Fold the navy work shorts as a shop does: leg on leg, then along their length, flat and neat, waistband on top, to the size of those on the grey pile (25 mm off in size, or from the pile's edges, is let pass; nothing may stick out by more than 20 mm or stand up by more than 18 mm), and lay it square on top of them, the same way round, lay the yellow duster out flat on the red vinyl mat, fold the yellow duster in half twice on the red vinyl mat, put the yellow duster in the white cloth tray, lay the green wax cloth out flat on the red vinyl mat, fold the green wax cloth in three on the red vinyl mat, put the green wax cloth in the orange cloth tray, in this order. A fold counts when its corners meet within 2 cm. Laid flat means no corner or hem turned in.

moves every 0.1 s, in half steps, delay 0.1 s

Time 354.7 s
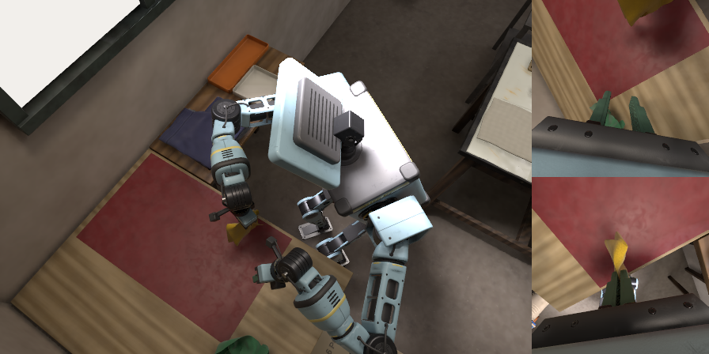C565 R478797350500600500440500580003e466754425 L495793300457590500589542517033e569769248

R467484543500528500500
R465490542502526501500
R469496535502520501500
R478498527500514500500e498494529
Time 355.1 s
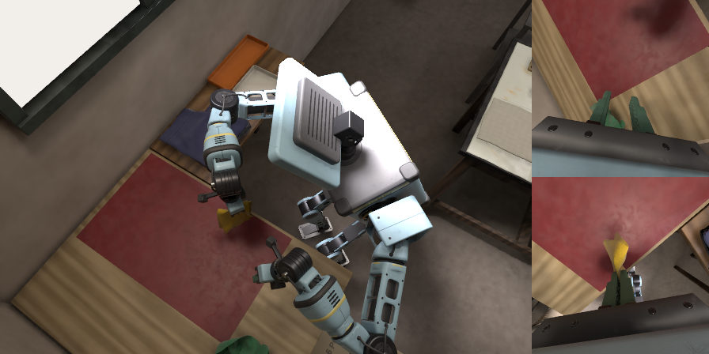C565 R471793359500600500458500591003e464752434 L495793300457590500589542517033e569769248

R489498515
hold
hold
hold
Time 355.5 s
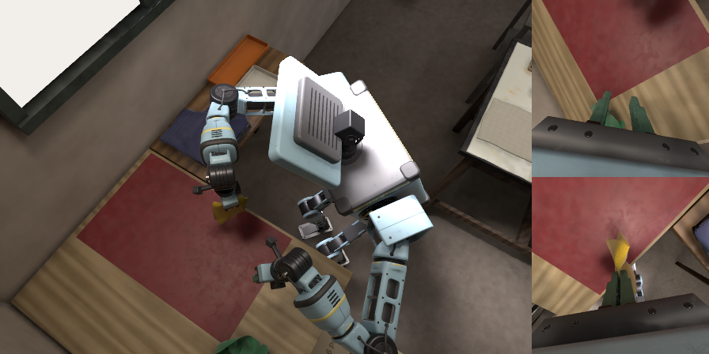C565 R468793362500600500464500593003e464752438 L495793300457590500589542517033e569769248

hold
hold
hold
hold
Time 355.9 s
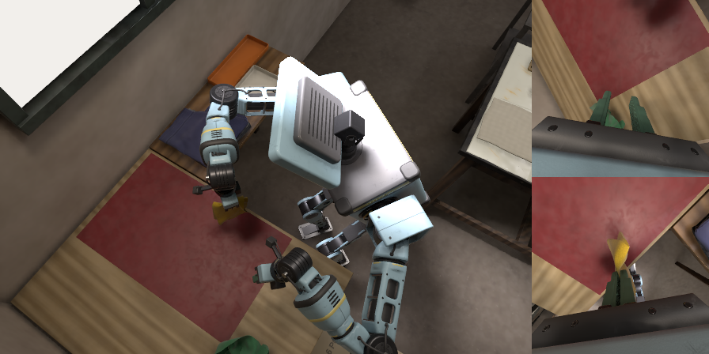C565 R468792362500600500464500593003e464752438 L495793300457590500589542517033e569769248

hold
hold
hold
hold
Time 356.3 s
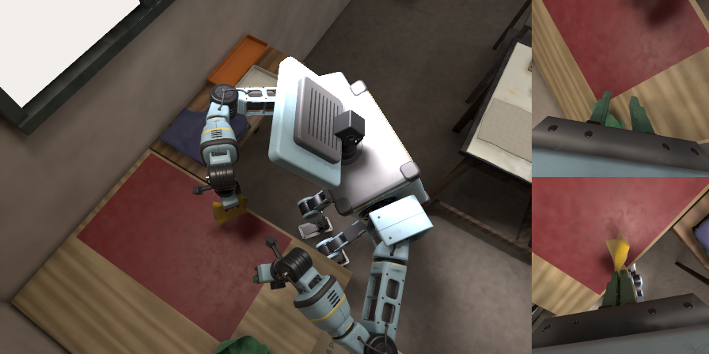C565 R468792362500600500464500593003e464752438 L495793300457590500589542517033e569769248

hold
hold
hold
hold
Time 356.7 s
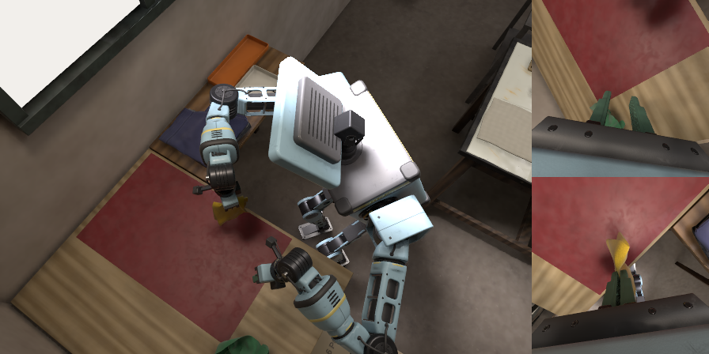C565 R468792362500600500464500593003e464752438 L495793300457590500589542517033e569769248

hold
hold
hold
hold
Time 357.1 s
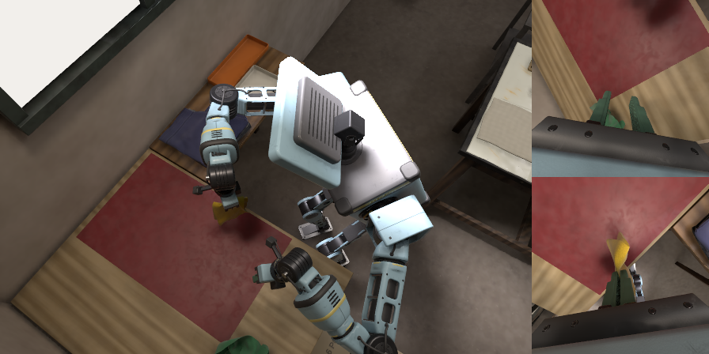C565 R468792362500600500464500593003e464752438 L495793300457590500589542517033e569769248

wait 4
B500499497
B501498490
B503496480
B504494470
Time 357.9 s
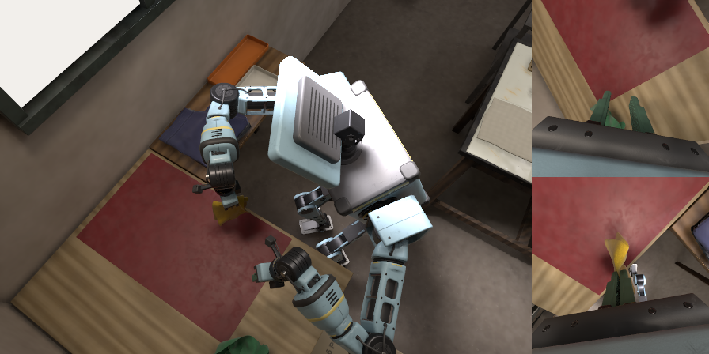C565 R467792364500600500465500594003e464752440 L493793301457590501589542516033e567769249

B505492461
B506490453
B507488445
B508487437
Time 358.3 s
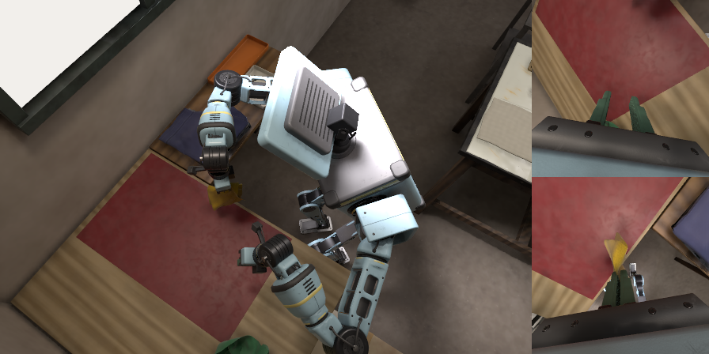C565 R461792380500600500476500597003e467752456 L480793315458590506591542506033e548769254

B508486431
B508485428
R500500500 B509484424
B510483421
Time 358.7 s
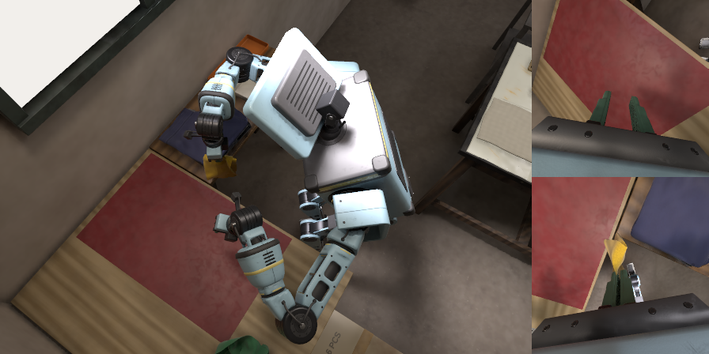C565 R456793410500600500496500600003e477752483 L461793342460590514590542487033e515769269

B510483420
B509483422
B509484423
B509485426
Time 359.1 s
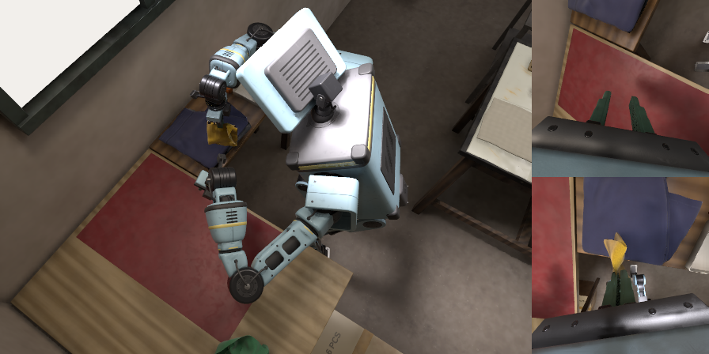C565 R457793447500600500520500598003e495752512 L446793380465591523584542466033e480769296

B508485429
B508486434
B507488441
B506490449
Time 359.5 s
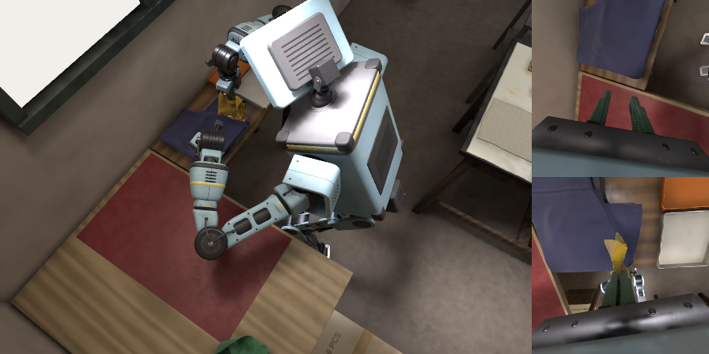C565 R466793478500600500541500591003e518752534 L441793415470591531575542448033e456769326

B505491457
B504493466
B503495475
B502497485
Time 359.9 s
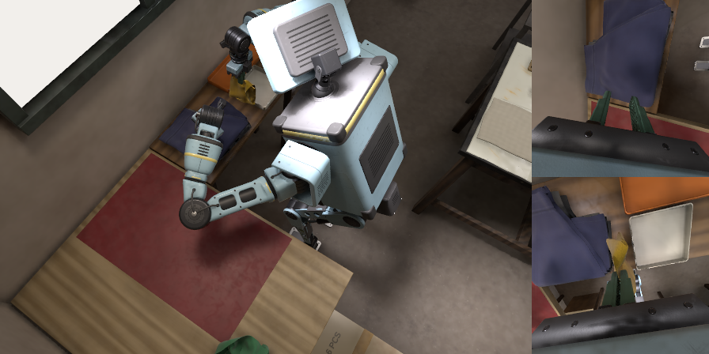C565 R475793497500600500553500585003e534752545 L441793438475591534567542439033e444769347

hold
hold
hold
hold
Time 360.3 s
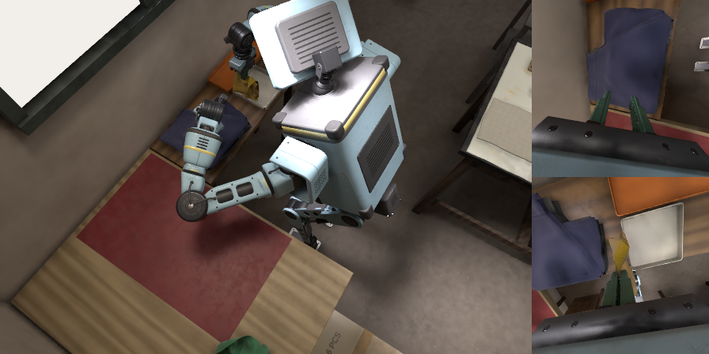C565 R477793500500600500555500583003e537752546 L442793442476590535565542437033e443769351

hold
hold
hold
hold
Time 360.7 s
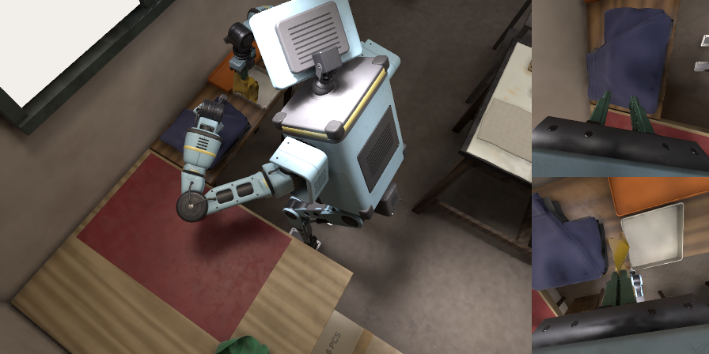C565 R477793500500600500555500583003e537752546 L442793442476590535565542437033e443769351

hold
hold
hold
hold
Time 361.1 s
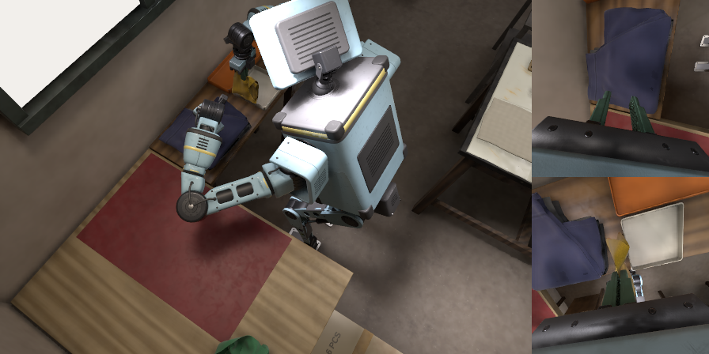C565 R477793500500600500555500583003e537752546 L442793442476590535565542437033e443769351

hold
hold
hold
hold
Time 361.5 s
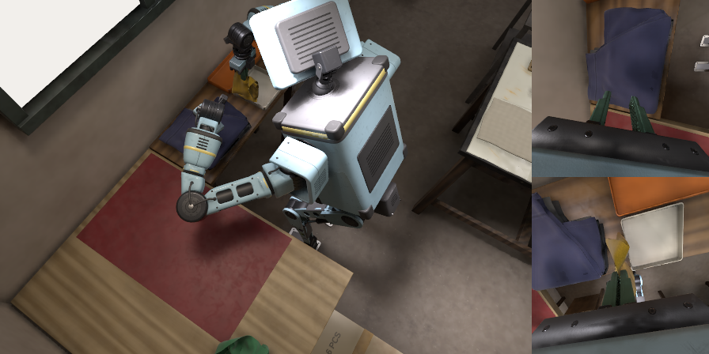C565 R477793500500600500555500583003e537752546 L442793442476590535565542437033e443769351

hold
hold
hold
hold
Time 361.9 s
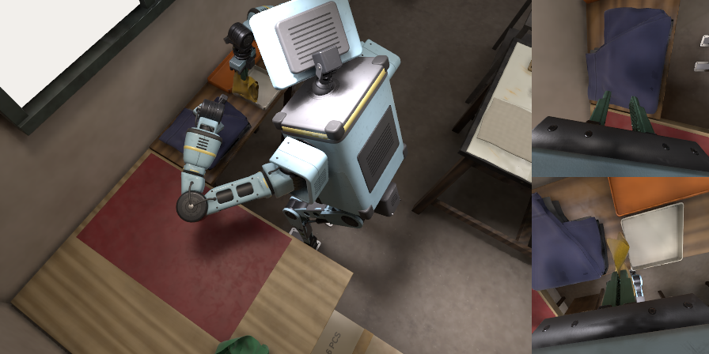C565 R477793500500600500555500583003e537752546 L442793442476590535565542437033e443769351

hold
hold
hold
hold
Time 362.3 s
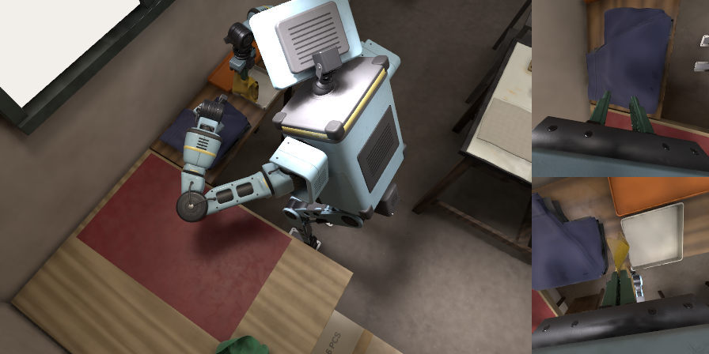C565 R477793500500600500555500583003e537752546 L442793442476590535565542437033e443769351

hold
hold
hold
R500508500499500502500
R499518502496500503500
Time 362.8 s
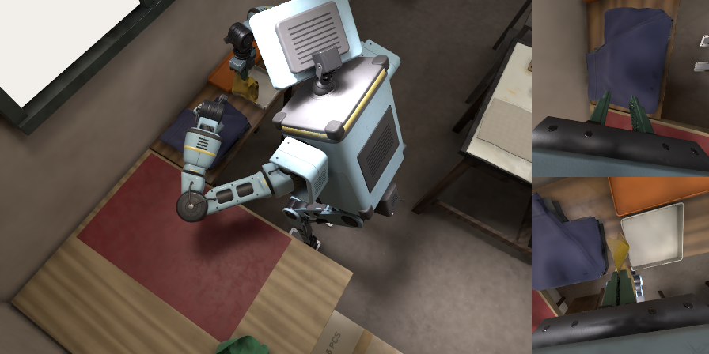C565 R477793500500600500555500583003e537752546 L442793442476590535565542437033e443769351

R498528503495500502500
R499534506494500503500
R499536506493500505500
R499536506493502505500
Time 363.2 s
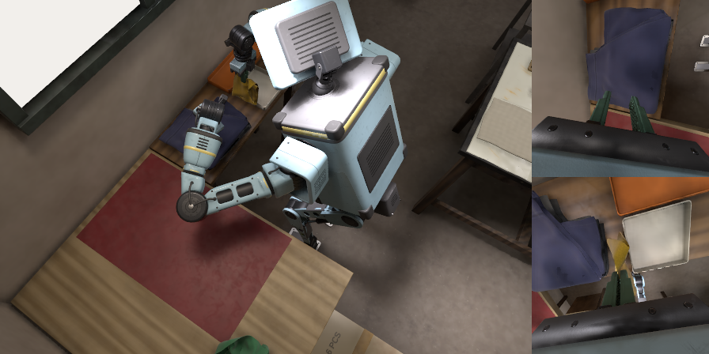C565 R477798500498600496555504583003e539756548 L442793442476590535565542437033e443769351

R499536506493502505500
R500536509493500505500
R500536509492500507500
R501534510491500509500
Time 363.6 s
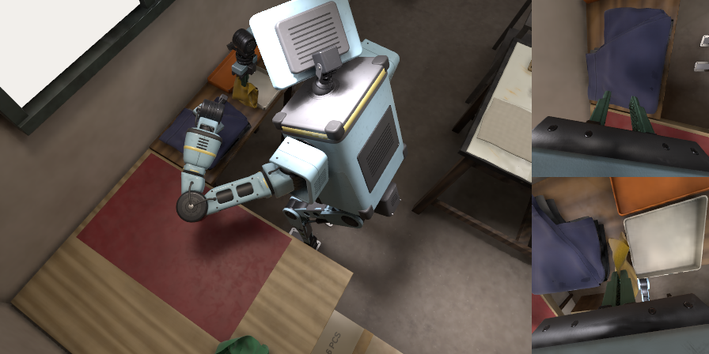C565 R477806502494599491556511582003e542762551 L442793442476590535565542437033e443769351

R507528516489500508500
R513522518486500508500
R515518522488500509500
R518512526488500509500e548512525
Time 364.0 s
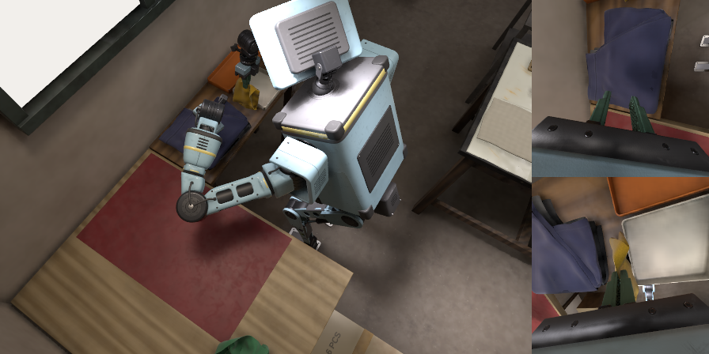C565 R478813505488598482555521581003e549768556 L442793442476590535565542437033e443769351

R518508529489500508500
R518510529489500508500
R519512527489500508500
R519516527489500508500
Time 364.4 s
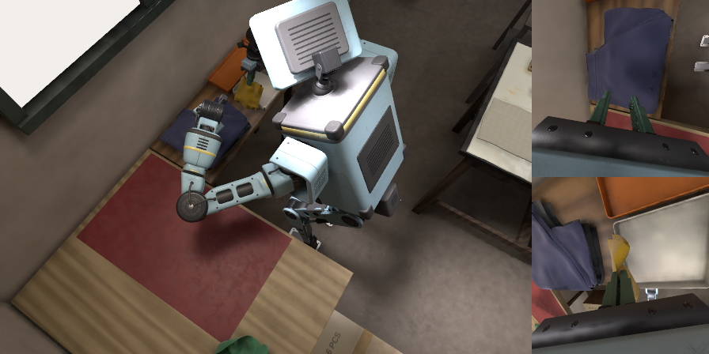C565 R482815511482595474553532579003e560771561 L442793442476590535565542437033e442769351

R518518526490500506500
R517518523490500506500
R517520523490500506500
R515520522490500506500
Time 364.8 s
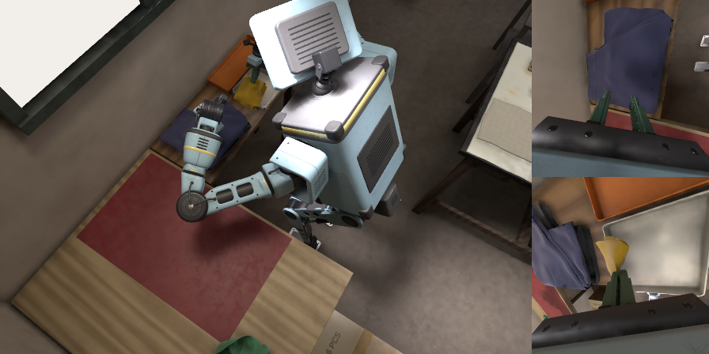C565 R486819517477591466551540576003e570775564 L442793442476590535565542437033e442769351

R511516518493500505500
R509512512495500504500
hold
R502502501
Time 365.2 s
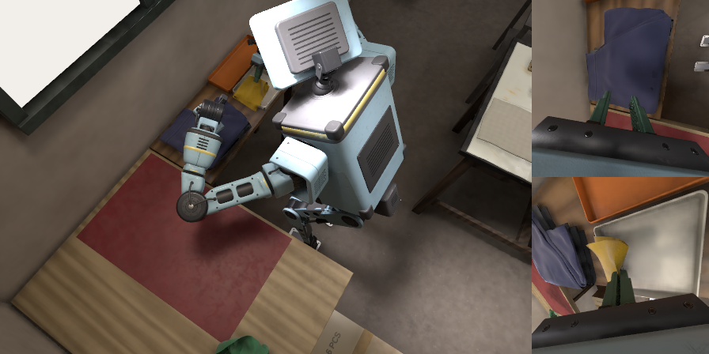C565 R489822521474588461549547573003e576778565 L442793442476590535565542437033e442769351

R500500500
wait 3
R503504504
R505508507497500501500
R509514512
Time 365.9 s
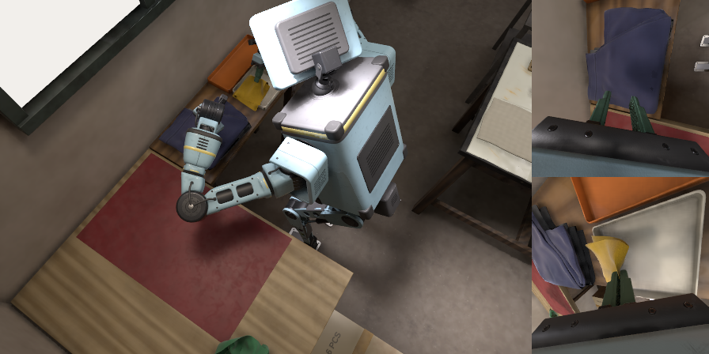C565 R489823521474588461549547573003e577778565 L442793442476590535565542437033e442769351

R512518516499500502500
R513520518499500502500
R513518518497500501500
R513518518497500501500
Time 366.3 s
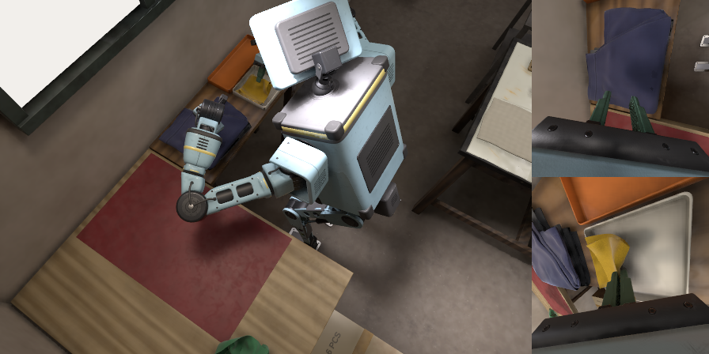C565 R491826524473587460549548573003e581780565 L442793442476590535565542437033e442769351

R513520518
R513520518
R514520517503500499500e513496501
R515520518
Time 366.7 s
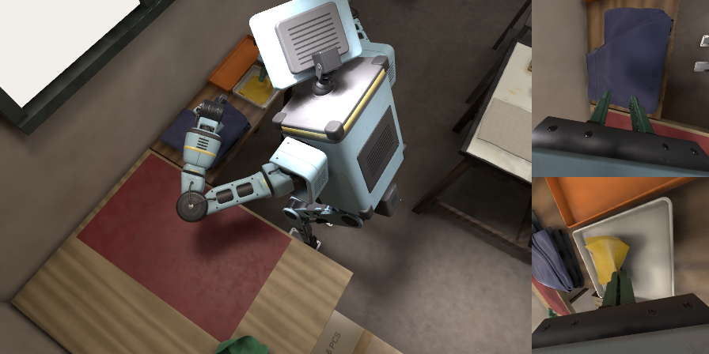C565 R494831529472587459548550572003e585781565 L442793442476590535565542437033e442769351

R513516518503500499500
R510516515
R508510511501500498500
hold
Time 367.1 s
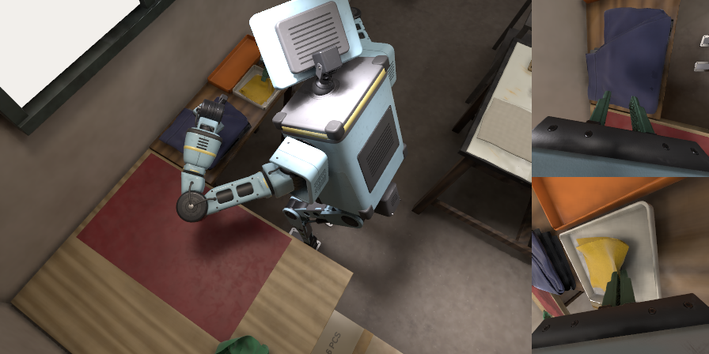C565 R497834532473588460549548573003e588781565 L442793442476590535565542437033e443769351

R502502501
hold
hold
R499506502511500492500
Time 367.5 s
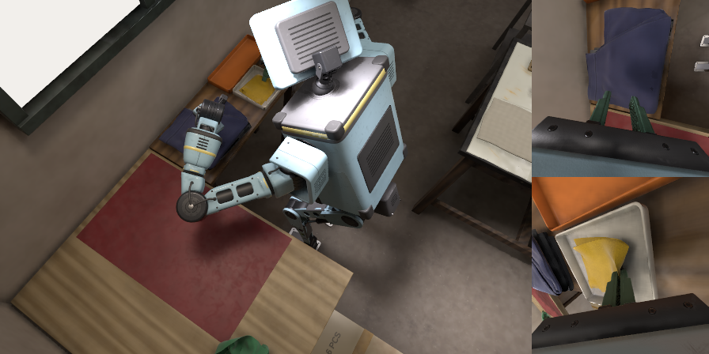C565 R497835533474588461549547573003e588781565 L442793442476590535565542437033e443769351

R501512503523500483500
R501512503527500481500
R501512503526500482506
R503508504524500486500
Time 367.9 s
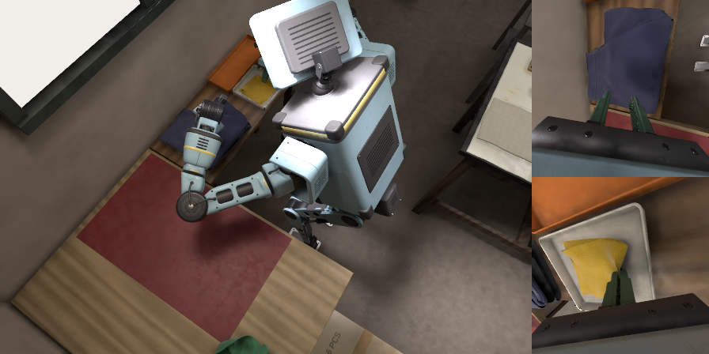C565 R497838533484596475553530579003e582780565 L442793442476590535565542437033e443769351

R504502505520500488508
R503500506518500489500
R503500506516500488514
R505498507515500490500
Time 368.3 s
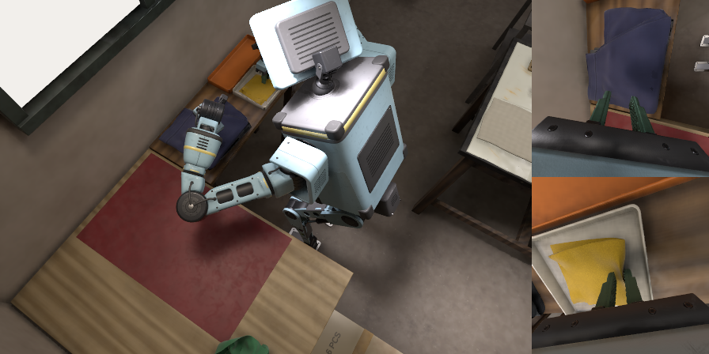C565 R498838535493599490555512583023e576779564 L442793442476590535565542437033e443769351

R507492508512500491500
R505482503e490482501
R502472501
R500468500
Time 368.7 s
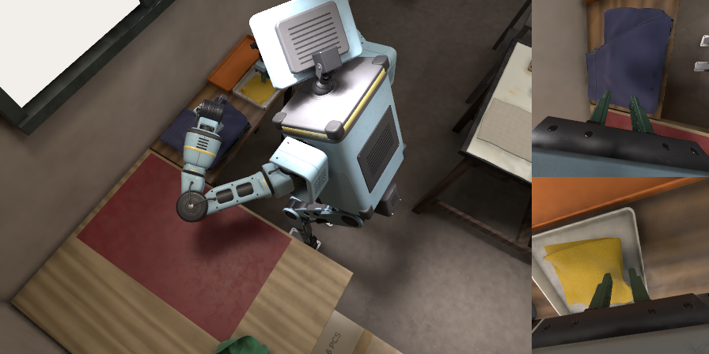C565 R499835536498600497556504583030e572776564 L442793442476590535565542437033e443769351

R499468497500500500496
R497470480
R496474461500500500496
R494474453
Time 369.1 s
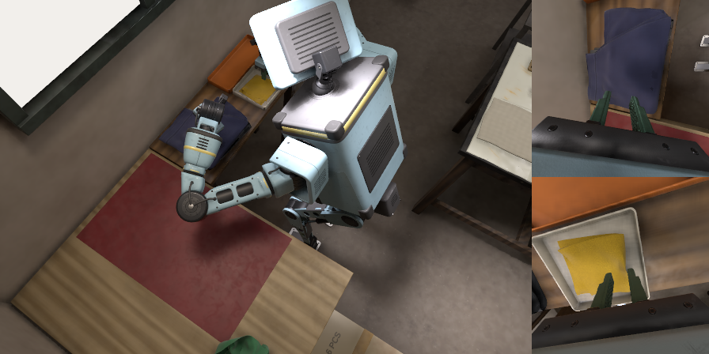C565 R499829533498600497556504583022e572773564 L442793442476590535565542437033e443769351

R493476455
R496484475
R498494492
hold
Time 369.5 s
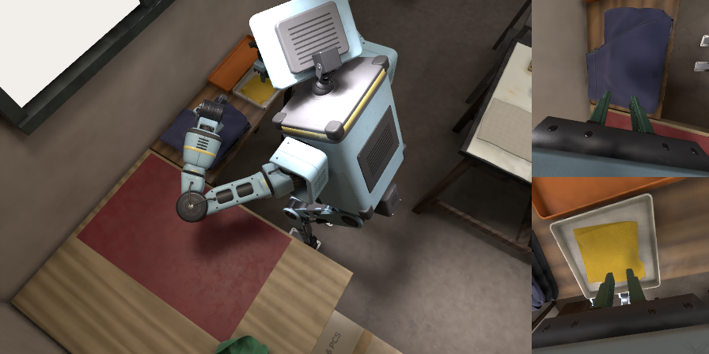C565 R498824525498600497556504583022e567772563 L442793442476590535565542437033e443769351

hold
R499518477501500498489
R499536456504500497478
R498544446504500497500
R499542449504500497500e466518483
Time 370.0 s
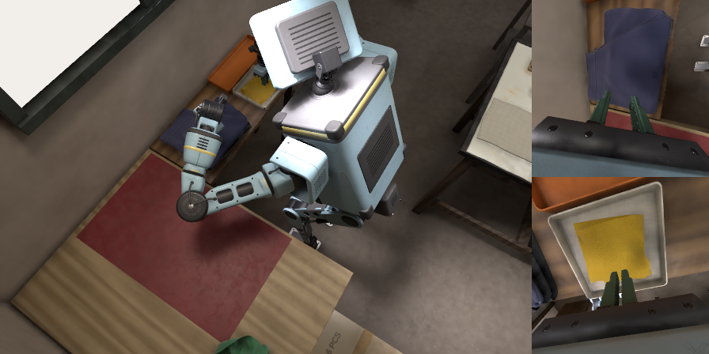C565 R498828521499600498556502583000e564774562 L442793442476590535565542437033e443769351

R499544461
R499542477
R500530491
R500516496
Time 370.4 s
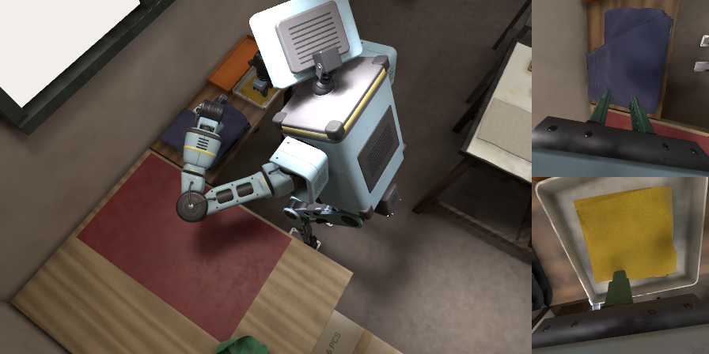C565 R498838512500600500556500583000e559779559 L442793442476590535565542437033e443769351

R500510500
R500510500
hold
hold
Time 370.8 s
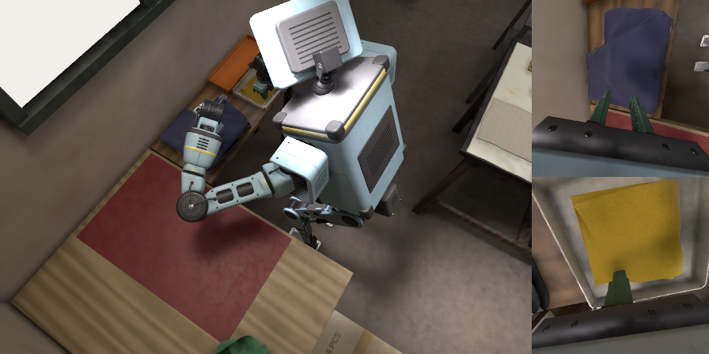C565 R498840512500600500556500583000e559780559 L442793442476590535565542437033e443769351

hold
R502508501
R500506500
R498506499
R494504499
R492504498
R492506498
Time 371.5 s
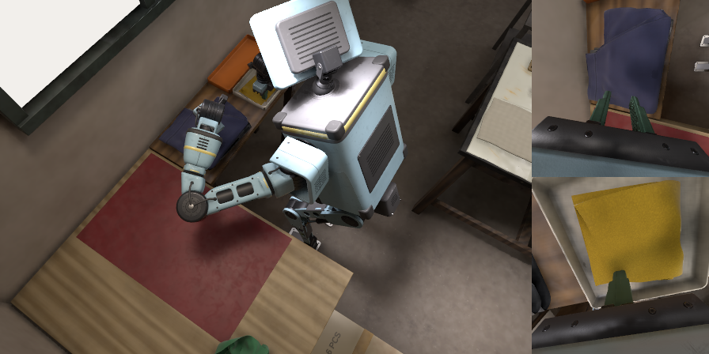C565 R497840512500600500556500583000e558780558 L442793442476590535565542437033e443769351

R492506498
R492504498
R495504497
hold
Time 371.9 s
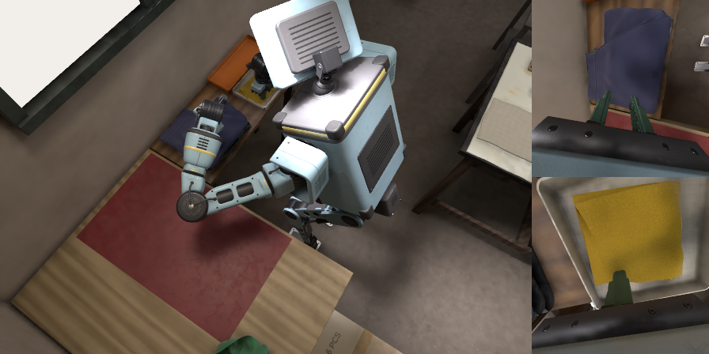C565 R495840511500600500556500583000e557780558 L442793442476590535565542437033e443769351

hold
hold
R500488500
R494470503
R465458517
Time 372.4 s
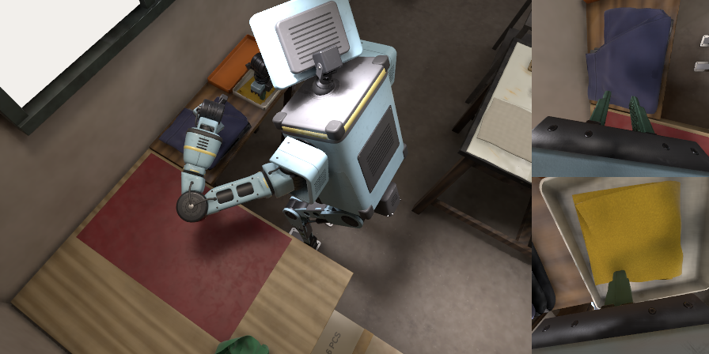C565 R495839511500600500556500583000e556780557 L442793442476590535565542437033e443769351

R439460528e465472489
R440478526
R456496521
R467504518
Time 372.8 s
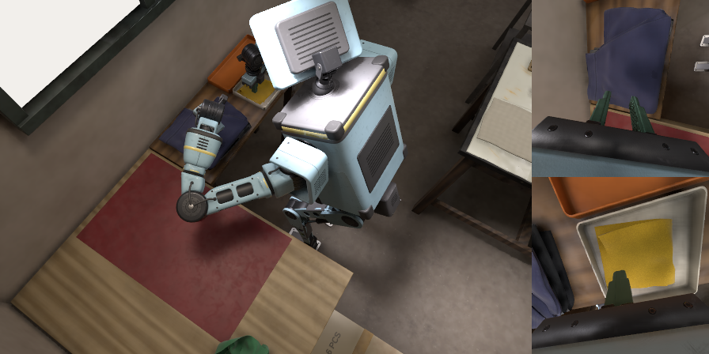C565 R485831515500600500556500583000e550775556 L442793442476590535565542437033e442769351

R470504517
R481502510
hold
R500500500
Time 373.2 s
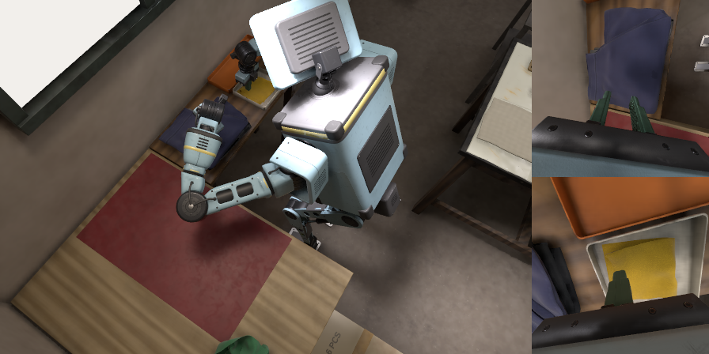C565 R479832518500600500556500583000e547776554 L442793442476590535565542437033e442769351

hold
R500504500
R494520503
R487534507
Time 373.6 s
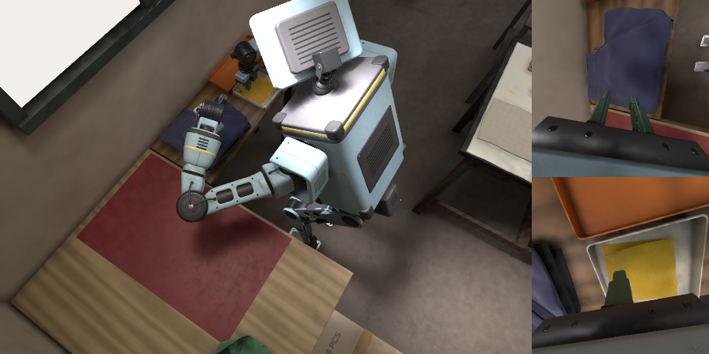C565 R479832518500600500556500583000e547776554 L442793442476590535565542437033e442769351

R484532507
R486520508
R488510509
R486504508
